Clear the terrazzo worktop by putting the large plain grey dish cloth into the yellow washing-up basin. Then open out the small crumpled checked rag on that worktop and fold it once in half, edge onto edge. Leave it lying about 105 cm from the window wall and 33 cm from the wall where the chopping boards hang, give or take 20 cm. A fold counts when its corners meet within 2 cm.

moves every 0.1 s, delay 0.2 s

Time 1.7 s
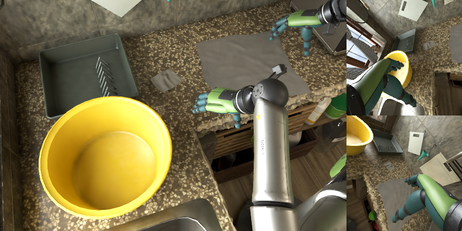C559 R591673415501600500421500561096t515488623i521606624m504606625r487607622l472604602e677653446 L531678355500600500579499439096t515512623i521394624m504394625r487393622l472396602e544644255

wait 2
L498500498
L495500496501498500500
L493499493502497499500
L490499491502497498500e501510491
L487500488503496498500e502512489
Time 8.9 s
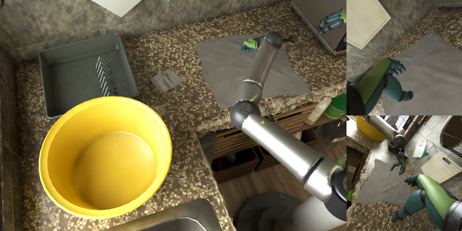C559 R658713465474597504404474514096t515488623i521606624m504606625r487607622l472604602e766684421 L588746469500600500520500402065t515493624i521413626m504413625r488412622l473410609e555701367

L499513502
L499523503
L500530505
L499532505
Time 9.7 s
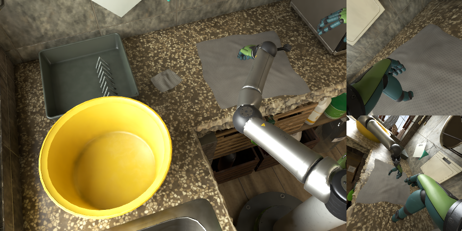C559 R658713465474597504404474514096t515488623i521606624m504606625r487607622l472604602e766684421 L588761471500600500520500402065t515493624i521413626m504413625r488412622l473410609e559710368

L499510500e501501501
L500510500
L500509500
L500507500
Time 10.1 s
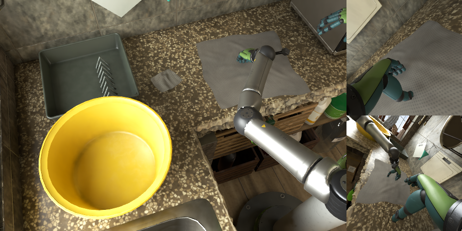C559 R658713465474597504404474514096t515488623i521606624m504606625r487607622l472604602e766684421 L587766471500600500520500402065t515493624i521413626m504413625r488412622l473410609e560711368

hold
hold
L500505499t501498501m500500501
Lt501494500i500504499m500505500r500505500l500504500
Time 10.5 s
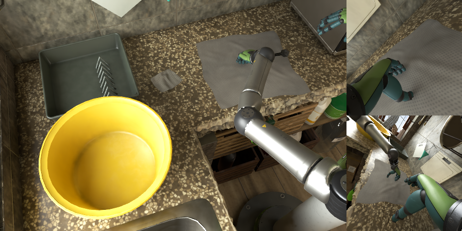C559 R658713465474597504404474514096t515488623i521606624m504606625r487607622l472604602e766684421 L588767472500600501520501402065t514493624i521413626m504414625r488412622l473410609e560711368

hold
Lt501495500i500504500m500505500r500505500l500504500
Lt501494500i500506500m500505500r500505500l500504500
Lr500505500l500505500
Li500505500m500505500r500505500
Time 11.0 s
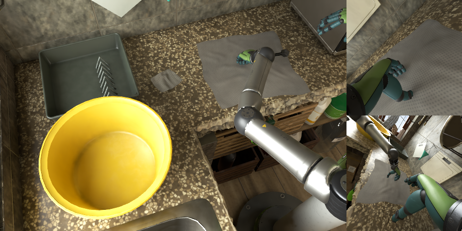C559 R658713465474597504404474514096t515488623i521606624m504606625r487607622l472604602e766684421 L588767472500600501520501402058t514491624i521418625m504418625r488418622l473416609e560711368

Lt501495500i500505500m500505500r500505500l500504500
Lt501494500r500505500l500504500
Li500504500m500504500r500505500l500504500
Lt500494500i500504500m500504500r500505500l500504500
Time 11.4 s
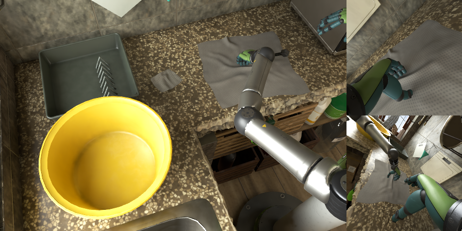C559 R658713465474597504404474514096t515488623i521606624m504606625r487607622l472604602e766684421 L588767472500600501520501402049t515488624i521424625m504424625r488425622l473422609e560711368

Li500504500m500504500r500505500l500504500
Lt500495500i500504500m500504500r500505500l500504500
Lt501495500i500504500m500504500r500505500l500504500
Lt501495500i500504500m500504500r500505500l500505500
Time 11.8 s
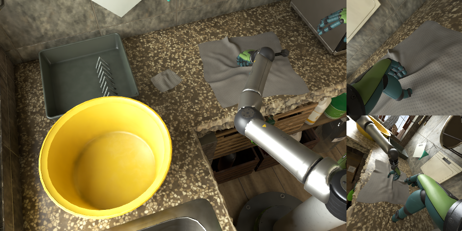C559 R658713465474597504404474514096t515488623i521606624m504606625r487607622l472604602e766684421 L588767472500600501520501402042t514485624i521428625m504428625r488431622l473427609e560711368

Lt501494500i500504500m500504500r500505500l500505500
Li500504500m500504500r500505500l500505500
Lt501494500i500504500m500504500r500505500l500505500
Lt501494500i500504500m500504500r500505500l500505500
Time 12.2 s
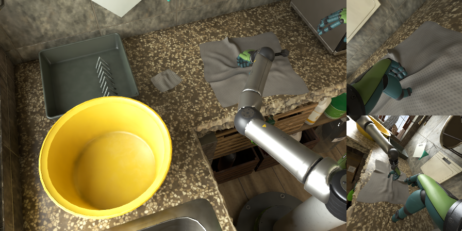C559 R658713465474597504404474514096t515488623i521606624m504606625r487607622l472604602e766684421 L588767472500600501520501402035t514482624i521432625m504433625r488437622l473433609e560711368

Li500504500m500504500r500505500l500505500
Lt500494500i500504500m500504500r500505500l500505500
Lt500493500i500504500m500504500r500505500l500505500
Li500504500m500504500r500506500l500505500
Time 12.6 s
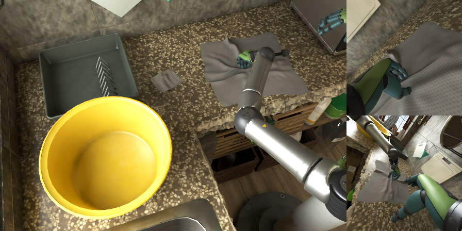C559 R658713465474597504404474514096t515488623i521606624m504606625r487607622l472604602e766684421 L588767472500600501520500402028t515480624i521437625m504437625r488443622l472439609e560711368

Lt501492500i500504500m500505500r500506500l500505500
Lt501491500i500505500m500505500r500506500l500505500
Lt501491499i500505500m500505500r500505499l500506500
Lt501490499i500505500m500505500l500506500
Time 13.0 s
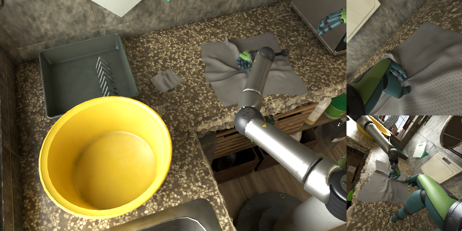C559 R658713465474597504404474514096t515488623i521606624m504606625r487607622l472604602e766684421 L588767471500600500520500402019t514476625i521441625m504443625r487450622l472445609e560711368

Lt501490499i500505500m500505500
Li500506500m500505500
Lt500492500i500506500m500505500
Lt500493500i500507499m500505500
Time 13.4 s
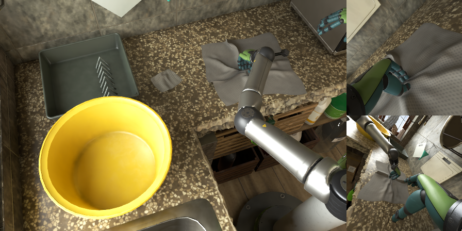C559 R658713465474597504404474514096t515488623i521606624m504606625r487607622l472604602e766684421 L588767472500600501520501402007t515469625i521446626m504448626r488453621l472451609e560711368

Lt501488497i500507498m500503499
Lt503471489i498517493m501508496
Lt506458478i497523488m501512493
Lt507456474i496525486m501514492
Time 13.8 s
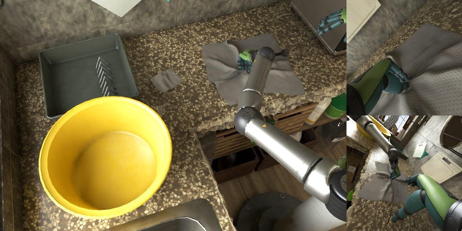C559 R658713465474597504404474514096t515488623i521606624m504606625r487607622l472604602e766684421 L588767472500600501520501402000t514465625i522451625m504451625r488453621l472451609e560711368

Li495524487
Lt507457475
Li496525486
hold
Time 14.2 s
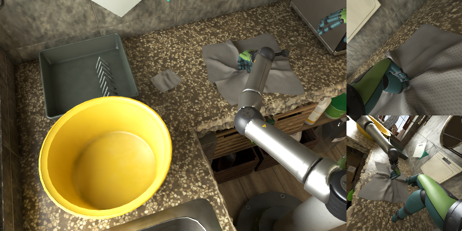C559 R658713465474597504404474514096t515488623i521606624m504606625r487607622l472604602e766684421 L588767472500600501520501402000t514463624i522451625m505451625r488453621l472451609e560711368

hold
L499497499
L499488499
L499478499
L500470498
L501464496501500501500
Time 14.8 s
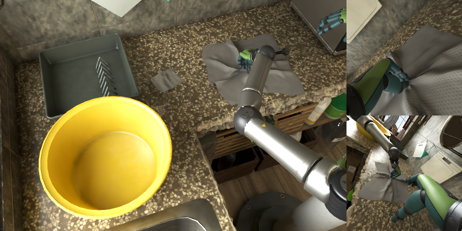C559 R658713465474597504404474514096t515488623i521606624m504606625r487607622l472604602e766684421 L587762471500600500520500402000t514463624i522451625m505451626r488453621l472451609e559709368

L502459493503500501500e487481495
L502454490504500501500e484479493
L503453488504500501500e485479493
L503453488504500501500e487479493
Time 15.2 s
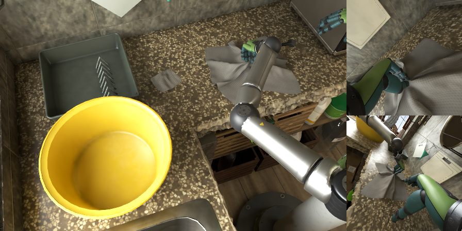C559 R658713465474597504404474514096t515488623i521606624m504606625r487607622l472604602e766684421 L588745468499600505520505402000t514463624i522451625m505451626r488453621l472451609e553702366

L503452489504500500500e489479494
L502455489504500500500
L502459490503500501500
L502469493502500501500
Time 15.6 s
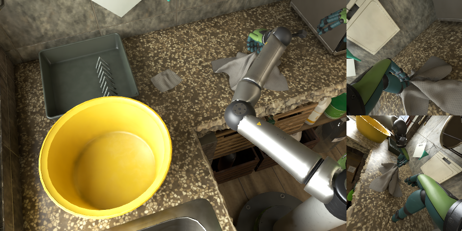C559 R658713465474597504404474514096t515488623i521606624m504606625r487607622l472604602e766684421 L589725464498599511520511403000t514463624i522451625m505451626r488453621l472451609e548693363

L502480496502500500500
L500490498501500500500
hold
L500500500
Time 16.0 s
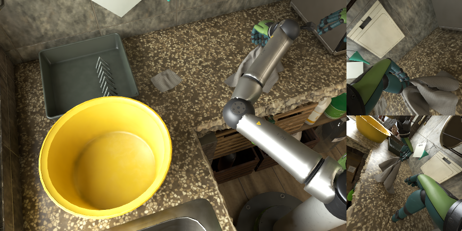C559 R658713465474597504404474514096t515488623i521606624m504606625r487607622l472604602e766684421 L590715462497599514520514403000t514463624i522451625m505451626r488453621l472451609e547689362

hold
hold
hold
hold
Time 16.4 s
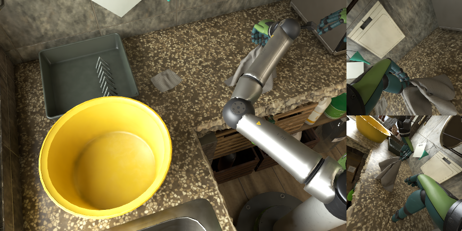C559 R658713465474597504404474514096t515488623i521606624m504606625r487607622l472604602e766684421 L590715462497599514520514403000t514463624i522451625m505451626r488453621l472451609e547689362

hold
hold
hold
hold
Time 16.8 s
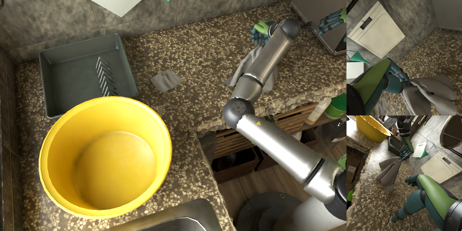C559 R658713465474597504404474514096t515488623i521606624m504606625r487607622l472604602e766684421 L590715462497599514520514403000t514463624i522451625m505451626r488453621l472451609e547689362

hold
hold
hold
hold
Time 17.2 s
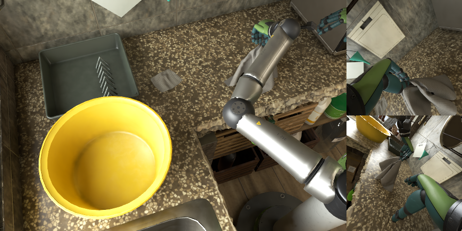C559 R658713465474597504404474514096t515488623i521606624m504606625r487607622l472604602e766684421 L590715462497599514520514403000t514463624i522451625m505451626r488453621l472451609e547689362

hold
hold
hold
hold
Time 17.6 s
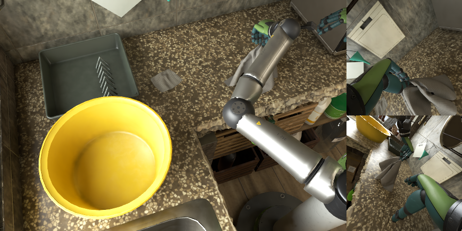C559 R658713465474597504404474514096t515488623i521606624m504606625r487607622l472604602e766684421 L590715462497599514520514403000t514463624i522451625m505451626r488453621l472451609e547689362

hold
hold
hold
hold
hold
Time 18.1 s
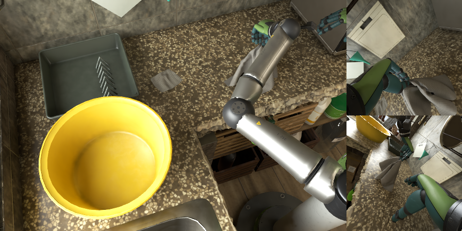C559 R658713465474597504404474514096t515488623i521606624m504606625r487607622l472604602e766684421 L590715462497599514520514403000t514463624i522451625m505451626r488453621l472451609e547689362

L498490496501499500500
L495478492503498501500
L492465488505497502500e491482491
L490456484506495502500e490477489
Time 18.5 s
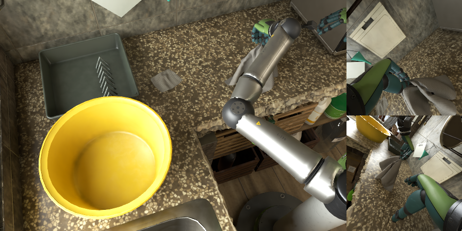C559 R658713465474597504404474514096t515488623i521606624m504606625r487607622l472604602e766684421 L588710460496599516522516404000t514463624i522451625m505451626r488453621l472451609e546687361

L488451481506494502500e489476487
L486451480506494502500e489478485
L481452477507494502500e487479481
L476457475506494502500
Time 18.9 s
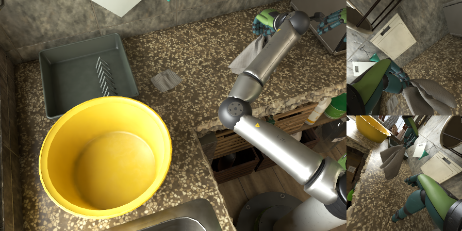C559 R658713465474597504404474514096t515488623i521606624m504606625r487607622l472604602e766684421 L583690453492597525529526408000t514463624i522451625m505451626r488453621l472451609e541677355

L471460473505493502500
L469465472504493502500
L464469470504493502500
L462473468504493503500e484490467
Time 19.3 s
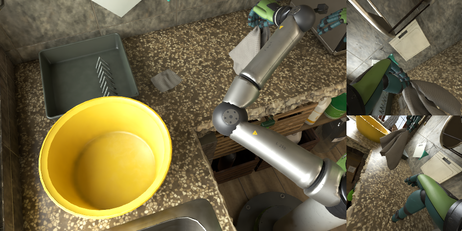C559 R658713465474597504404474514096t515488623i521606624m504606625r487607622l472604602e766684421 L571673442486594532537535414000t514463624i522451625m505451626r488453621l472451609e535671345

L462476469503493503500e485492466
L461475468503493502500e487494466
L461477469503493502500e489496468
L459476469504493503500e490497467
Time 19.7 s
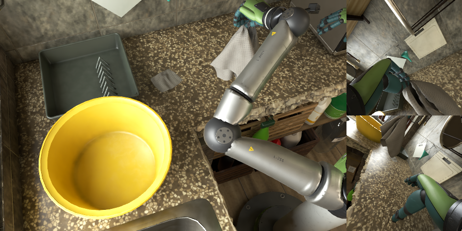C559 R658713465474597504404474514096t515488623i521606624m504606625r487607622l472604602e766684421 L554661428479591535544541420000t514463624i522451625m505451626r488453621l472451609e528668331

L460477468504493503500e491498467
L460478468504493502500e492499467
L460480469504493502500
L458481468504493503500
